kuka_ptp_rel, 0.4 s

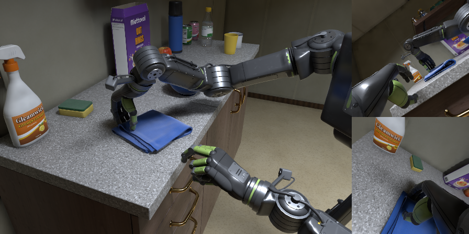R joints 61 35 -37 80 20 -112 75, 586 -368 35, -2 4 -100, 43 -90 -5, 40, tips 15 19 124, 21 75 126, 4 74 125, -12 75 122, -27 77 109. L joints 37 22 -64 103 -42 -12 83, 483 -126 26, 52 -71 -48, -29 39 -88, 39, tips 14 -20 124, 24 -74 125, 6 -74 125, -10 -40 66, -21 -39 59. Torso joints 352. Camera 709 340 453, -32 -81 -49, -93 36 0

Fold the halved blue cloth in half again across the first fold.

R: PTP_REL {A1 -0.22, A2 0.16, A3 0.07, A4 -0.37, A5 -0.02, A6 0.60, A7 -0.16}
R: GRIP(24.3)
R: SET_thumb({thumb_x 0.5, thumb_y 13.1, thumb_z -2.6})
R: SET_index({index_x 0.0, index_y -8.2, index_z -1.6})
R: SET_middle({middle_x 0.0, middle_y -3.6, middle_z -1.1})
R: SET_ring({ring_x 0.0, ring_y -6.9, ring_z 0.0})
R: SET_little({little_x -0.1, little_y -6.8, little_z 0.0})
